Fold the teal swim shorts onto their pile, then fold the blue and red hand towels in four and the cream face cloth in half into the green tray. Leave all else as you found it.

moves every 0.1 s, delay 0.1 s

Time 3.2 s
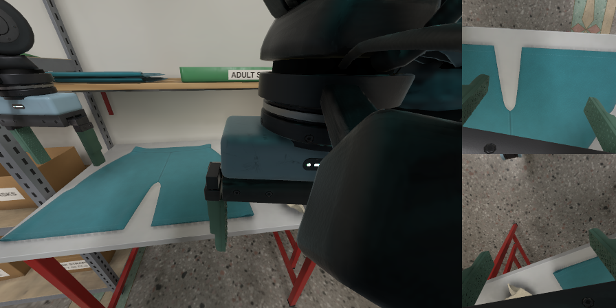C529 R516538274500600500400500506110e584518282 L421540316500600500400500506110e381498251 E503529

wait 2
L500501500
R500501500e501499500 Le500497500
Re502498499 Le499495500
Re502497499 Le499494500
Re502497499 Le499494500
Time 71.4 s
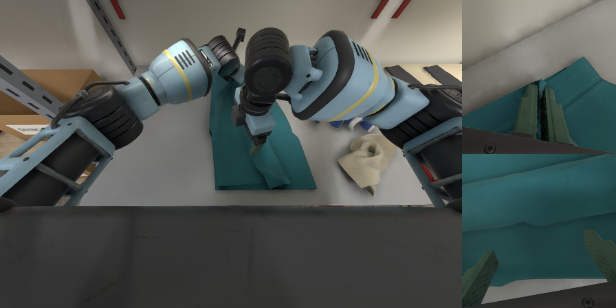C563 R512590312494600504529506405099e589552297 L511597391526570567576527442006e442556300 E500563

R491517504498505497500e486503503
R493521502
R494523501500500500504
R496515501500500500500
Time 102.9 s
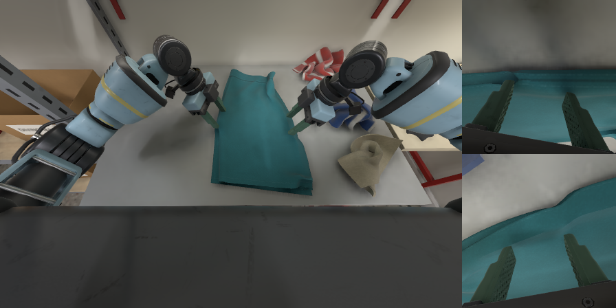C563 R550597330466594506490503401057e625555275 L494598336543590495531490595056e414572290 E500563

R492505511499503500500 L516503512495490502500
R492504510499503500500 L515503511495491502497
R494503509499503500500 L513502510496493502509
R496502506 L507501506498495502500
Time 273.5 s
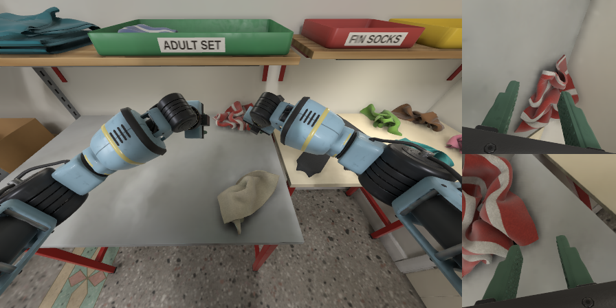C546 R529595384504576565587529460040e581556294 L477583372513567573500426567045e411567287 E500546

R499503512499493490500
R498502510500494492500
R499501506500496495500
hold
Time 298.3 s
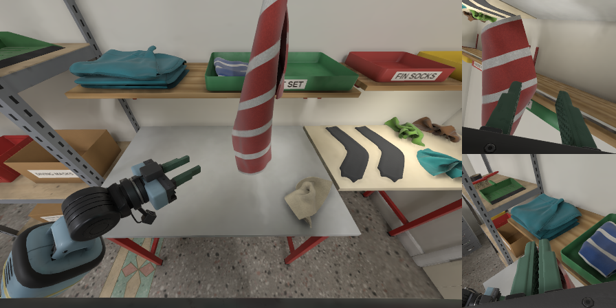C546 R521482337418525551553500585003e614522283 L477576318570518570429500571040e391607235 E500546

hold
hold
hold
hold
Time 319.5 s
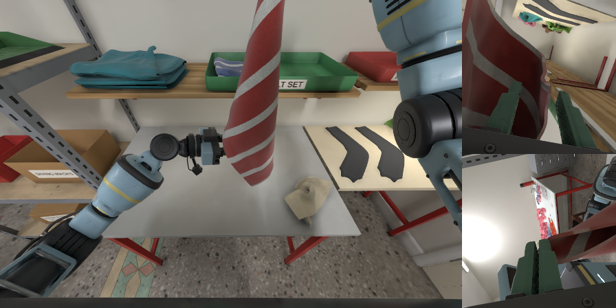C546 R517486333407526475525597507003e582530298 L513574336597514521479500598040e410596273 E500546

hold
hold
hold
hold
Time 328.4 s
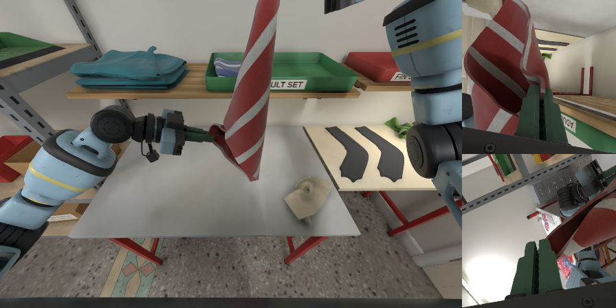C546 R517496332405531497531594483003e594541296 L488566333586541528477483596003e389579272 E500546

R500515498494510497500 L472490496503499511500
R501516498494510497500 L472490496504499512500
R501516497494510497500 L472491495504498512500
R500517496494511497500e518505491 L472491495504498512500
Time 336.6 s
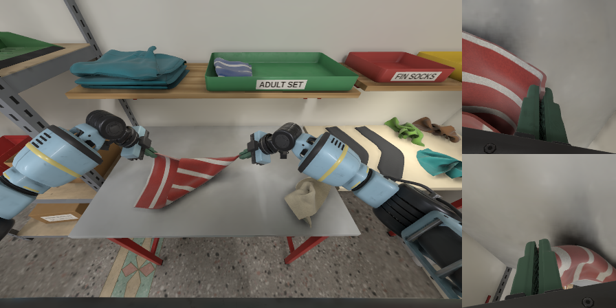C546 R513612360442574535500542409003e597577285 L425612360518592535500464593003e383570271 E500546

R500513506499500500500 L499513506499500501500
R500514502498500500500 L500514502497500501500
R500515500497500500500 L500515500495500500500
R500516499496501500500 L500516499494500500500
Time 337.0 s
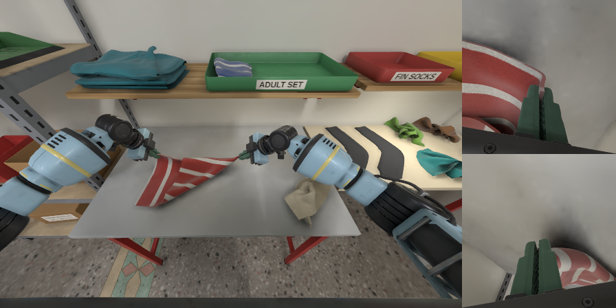C546 R513618364443575533500541409003e593579286 L425618364517592534500465594003e386572274 E500546

R500517498495500500500 L500516498494500500500
R500515498496500500500 L500515497495500500500
R500509499498500500500 L500510498496500500500
hold
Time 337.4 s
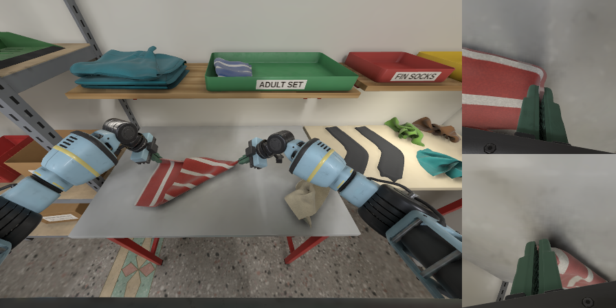C546 R513625363443577529500535406003e591581286 L425624363517595527500473596003e389574276 E500546

hold
hold
R500501500500500500510
R500502500500500500522
R500502500
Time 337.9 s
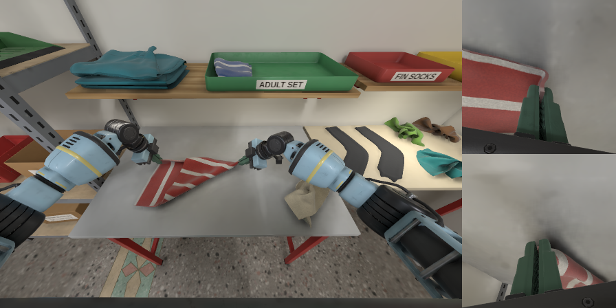C546 R513625363443577528500534406003e590581286 L425625363517595525500475597003e390574276 E500546

R500502500
hold
hold
hold
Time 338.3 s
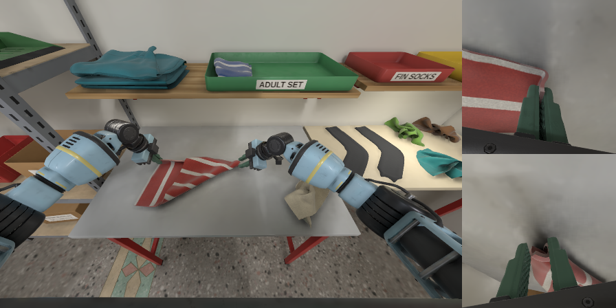C546 R513626363443577528500534406025e590581286 L425625363517595525500475597003e390574276 E500546

hold
hold
R507491497500500500504
R512482494500500500506
R510482496501498498500
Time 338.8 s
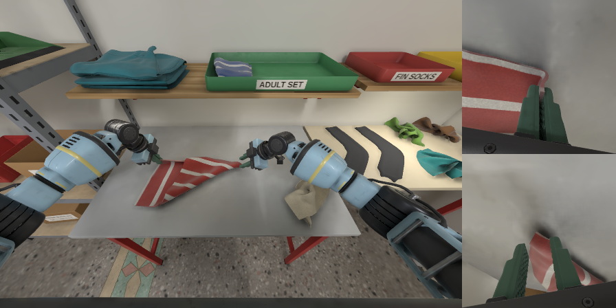C546 R515624362443577528500534406031e592581286 L425625363517595525500475597003e390574276 E500546

R504489498503495496500
R500493500505492495500
R499494501506491494500
R499494501507491493500
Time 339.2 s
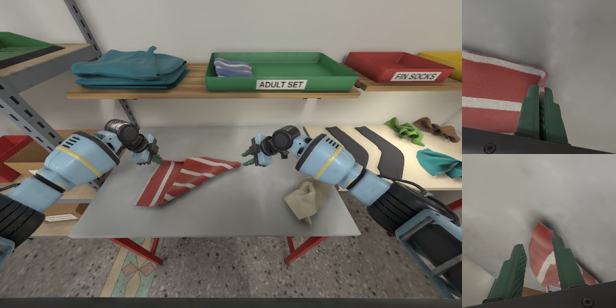C546 R517619361445579528510539409031e595578286 L425625363517595525500475597003e390574276 E500546

R498494501507490493503
R497495500507489493500
R496495501508489492500
R496496501508489492500
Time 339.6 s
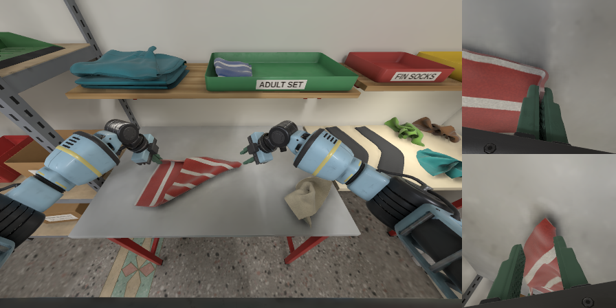C546 R516616362450581529528547416034e594575288 L425625363517595525500475597003e390574276 E500546

R496497501508489492503
R496497502508489492500
R495497502509488491500e496490506
R495497502509488491500
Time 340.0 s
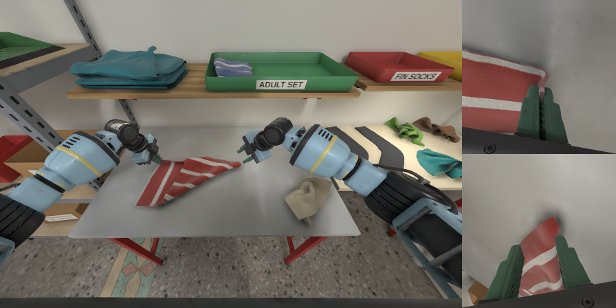C546 R514615362455584531548552429037e592572290 L425625363517595525500475597003e390574276 E500546

R495497502509488491503
R495498501508487491500
R494497501509487491500
R495497501509488491500
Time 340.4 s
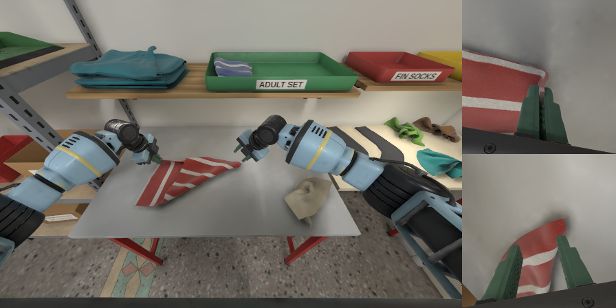C546 R512614363461585534567552447040e590569292 L425625363517595525500474597003e390574276 E500546

R494497501509488491500
R494497501509487491500
R493497501509487491500
R494497501509488491500
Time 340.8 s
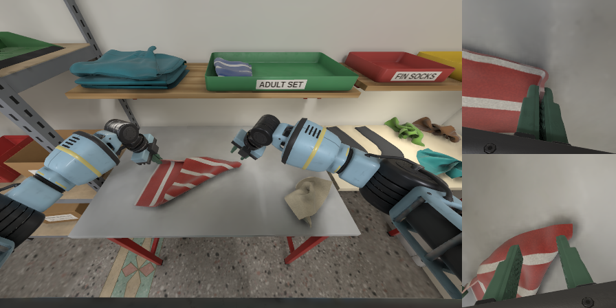C546 R509613363465585539582548469040e588566294 L425625363517595525500474597003e390574276 E500546

R493498501509488491500
R493498500508488491500
R492497501508488492500
R493497501509488492500
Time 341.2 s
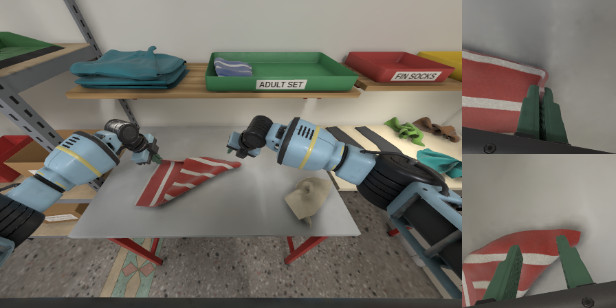C546 R506611364469584544592538491040e585564295 L425625363517595525500475597003e390574276 E500546

R493498500508489492500
R492498500508489492500
R492498501508489492500
R493498501508489492500
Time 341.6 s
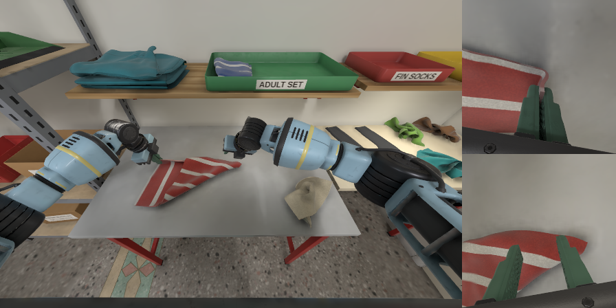C546 R502611364471582550596527511040e583562296 L425625363517595525500475597003e390574276 E500546

R493499501507490493500
R493499500506491493500
R493499500507491493500
R492498500507491494500
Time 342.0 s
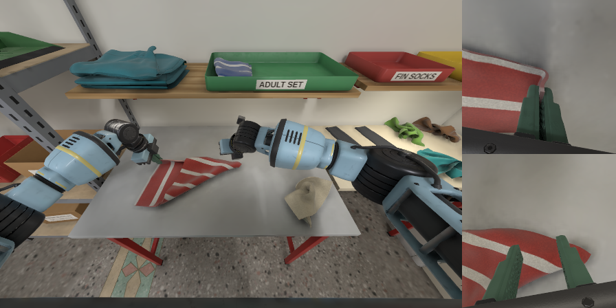C546 R499610364473580554595514527040e581561297 L425625363517595525500475597003e390574276 E500546

R493499500506491494500
R494500501505492494500
R495500501505493495500
R496500500
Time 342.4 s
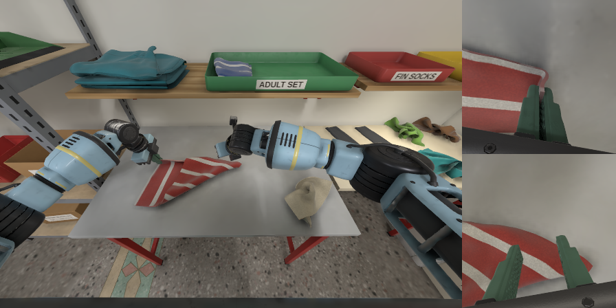C546 R496610364473577558592502540040e579559298 L425625363517595525500474597003e390574276 E500546

hold
R500500500500500500500
hold
L501500500
L502500500 B500501500
L504500500 B500503500
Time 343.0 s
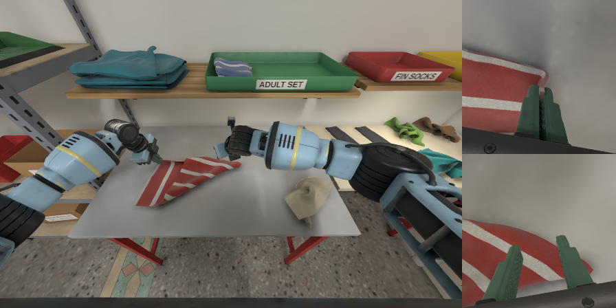C546 R496610364473576558591500542040e578559298 L425625363517595525500475597003e390574276 E500546

L506500500 B500506500
L508500500 B500508500
L510500500 B500510500
L512500500 B500512500
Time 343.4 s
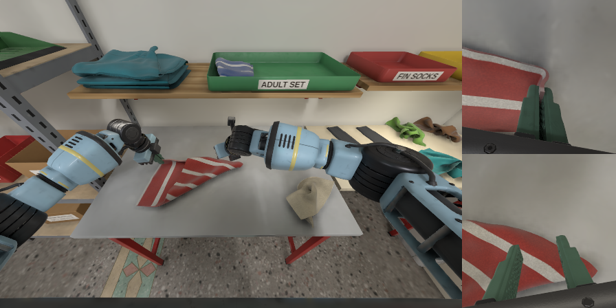C546 R496610364473576558591500542040e578559298 L427625363517595525500475597003e391574277 E500546

L513500500 B500513500
L514501500 B500514500
L516501500 B500515501
L517500500 B500516501
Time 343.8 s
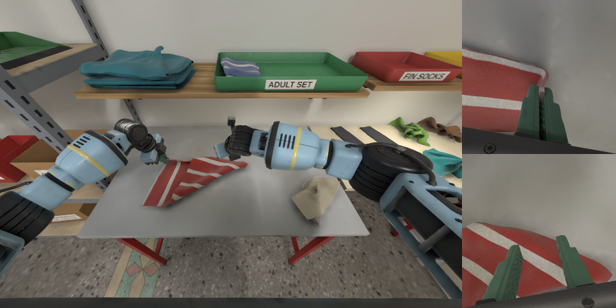C546 R496610364473576558591500542040e579559298 L433625363517595525500474597003e393575278 E500546

L515499500 B500515500
L515500500 B500515500
L515500500 B500514500
L513500500 B500513500
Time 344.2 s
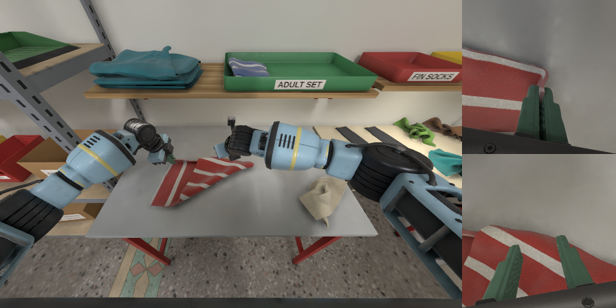C546 R496610364473576558591500542040e579559298 L440625363517595525500475597003e397576280 E500546

L511500500e503498503 B500511500
L510500500 B500509500
L508499500 B500507500
L505500500 B500505500
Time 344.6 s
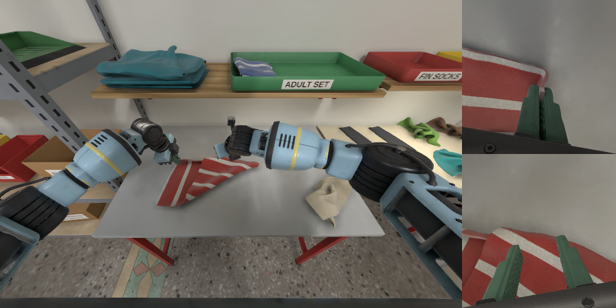C546 R496610364473576558591500542040e579559298 L445625363517595525500474597003e399575281 E500546

L502501500
L501501500
hold
hold
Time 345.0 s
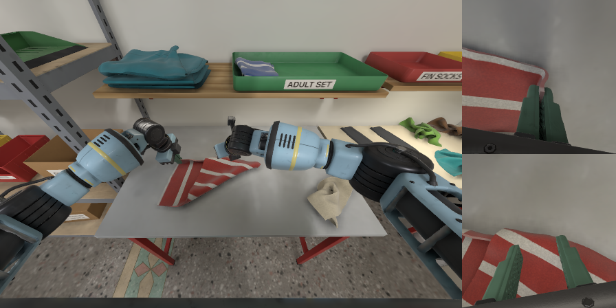C546 R496609364473576558591500542040e579559298 L447625363517595525500474597003e400576282 E500546

hold
hold
R492502497499502500500 L500500500500501497500
R484504493499505500503 L499500500500502493500
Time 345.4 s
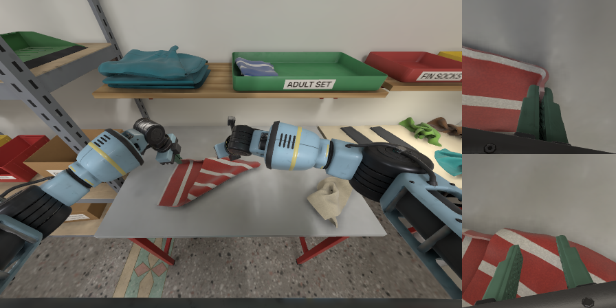C546 R496610364473576558591500542040e579559298 L447625363517595525500475597003e399576282 E500546

R478506491498507499500 L497501500500502490500
R476507491498507499495 L497500500500502489500
R474507490498507499500 L499500500500503489500
R473507489497508499496 L499501500500503489500
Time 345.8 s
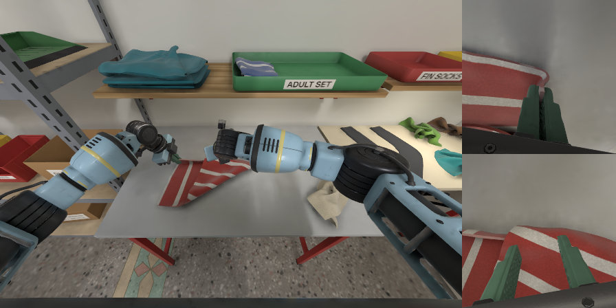C546 R487612361478578558594501534040e569561298 L446625363530592525500474597003e397577279 E500546

R473506489497508499500 L498501500500503489500
R475506490498508499500 L498501499500503489500
R478506491498507499500 L499500500500502490500
R481505492498505499500 L499500500500502492500
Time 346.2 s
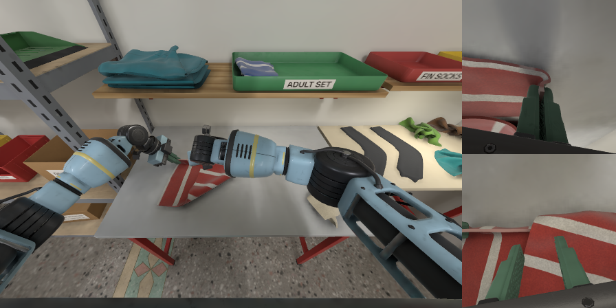C546 R476615356486581557597500523036e554562297 L445625363546586523500474597003e396580277 E500546

R489502495499503500500 L500500500500501495500
hold
L500500500
hold
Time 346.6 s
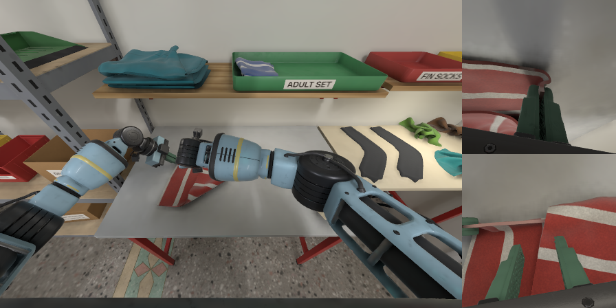C546 R471616354490582556598500517036e547563296 L445625363553582523499474596003e395581276 E500546

R500501500
R499505501
R498510503
R496514503
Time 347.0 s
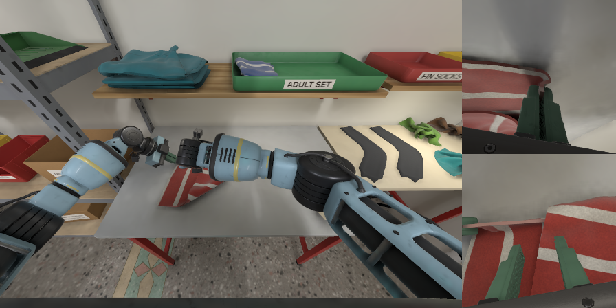C546 R471617354490582556598500517036e547563296 L445625363553582523499474596003e395581276 E500546

R497516504
R498516504
R499515503
R500514503
